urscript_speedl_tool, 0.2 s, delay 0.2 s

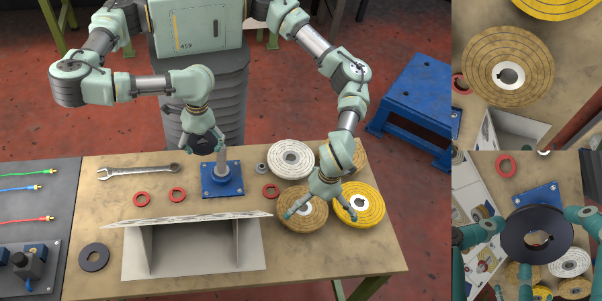R -72 900 691, -1 100 0, 71 1 70, 80, tips 0 -36 145, 49 26 146, -47 25 146. L 276 1030 570, 0 100 0, 84 0 -54, 142, tips 0 109 127, 96 -55 129, -95 -55 129. Base. Camera 1936, 0 80 59, 100 0 0

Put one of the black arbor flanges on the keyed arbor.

speedl(in_tool([-0.013, 0.024, 0.003, 0.02, 0.00, -0.02]), a=5) # right
rq_move(138) # right
set_thumb([0.000, 0.000, 0.000]) # right
set_index([0.000, 0.000, 0.000]) # right
set_middle([0.000, 0.000, 0.000]) # right
speedl(in_tool([0.000, 0.000, 0.000, 0.01, -0.01, 0.00]), a=5) # left
rq_move(0) # left
set_thumb([0.000, 0.000, 0.000]) # left
set_index([0.000, 0.000, 0.000]) # left
set_middle([0.000, 0.000, 0.000]) # left
set_base([0.000, 0.000, 0.00])
